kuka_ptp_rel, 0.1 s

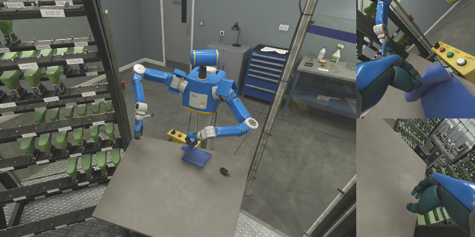R joints 105 81 -121 111 -112 33 -121, 593 -291 131, 0 0 -100, 99 12 0, 25, tips 16 27 124, 21 67 126, 4 67 125. L joints 47 54 -42 103 107 -68 -52, 499 87 122, -2 -17 -99, 12 98 -17, 2, tips 15 -40 123, 21 -57 125, 4 -57 124. Torso joints 691. Base. Camera 1486 431 1116, -73 -33 -59, -41 91 0

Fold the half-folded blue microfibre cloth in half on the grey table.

R: PTP_REL {A1 -0.14, A2 -0.06, A3 -0.01, A4 -0.04, A5 -0.20, A6 -0.09, A7 0.16}
L: PTP_REL {A1 -2.77, A2 0.60, A3 1.46, A4 -2.22, A5 3.17, A6 -0.19, A7 -5.13}
L: GRIP(0.0)
SET_torso({t1 1.0})
